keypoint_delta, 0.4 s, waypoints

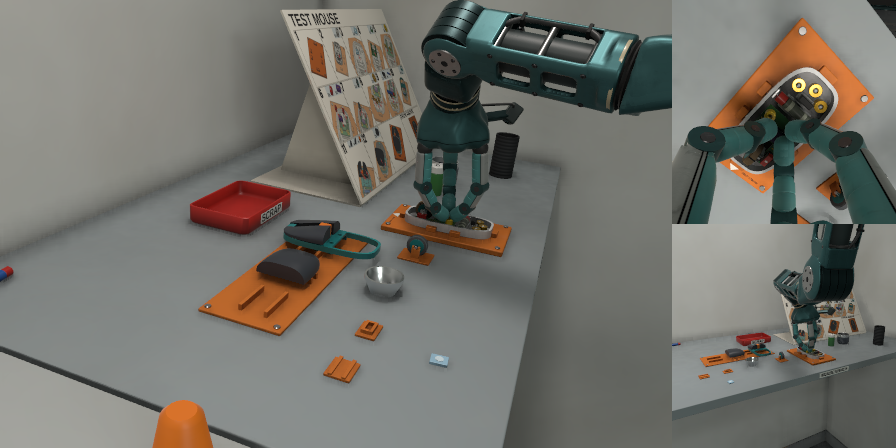R 177 271 754, 12 99 6, -15 7 -99, 7, tips 0 -16 152, 9 5 153, -8 4 153. Base. Camera 307, 3 38 93, 100 -8 0

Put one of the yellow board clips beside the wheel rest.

R503501517494504455496496469t500501502i491495495m513492491 B500500501
